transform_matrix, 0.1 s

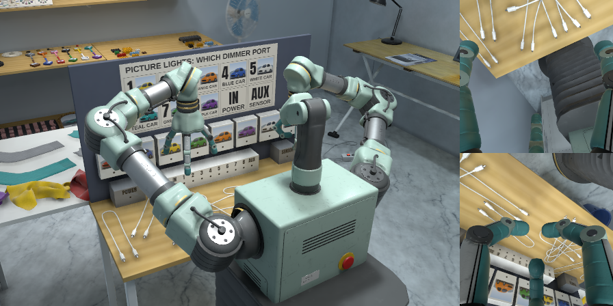R 374 -253 270, 0 0 -100, 0 100 0, 20, tips 0 -19 142, 14 8 140, -16 10 108. L 445 78 286, 0 0 -100, 0 -100 0, 142, tips 0 82 147, 71 -41 147, -71 -41 147. Base. Camera -626 583 924, 76 -45 -47, -51 -86 0
right matrix: -1.000 0.000 -0.002 0.374 0.000 1.000 0.002 -0.253 0.002 0.002 -1.000 0.270; gripper: 0.020; thumb: 0.000 -0.019 0.142; index: 0.014 0.008 0.140; middle: -0.016 0.010 0.108
left matrix: 1.000 0.000 -0.002 0.445 0.000 -1.000 0.001 0.078 -0.002 -0.001 -1.000 0.286; gripper: 0.142; thumb: 0.000 0.082 0.147; index: 0.071 -0.041 0.147; middle: -0.071 -0.041 0.147
base: 0.000 0.000 0.000

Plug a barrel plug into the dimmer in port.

right matrix: -1.000 0.000 -0.001 0.374 0.000 1.000 0.001 -0.253 0.001 0.001 -1.000 0.270; gripper: 0.022; thumb: 0.000 -0.017 0.140; index: 0.019 0.011 0.145; middle: -0.016 0.009 0.108
left matrix: 1.000 0.000 -0.001 0.445 0.000 -1.000 0.000 0.078 -0.001 0.000 -1.000 0.286
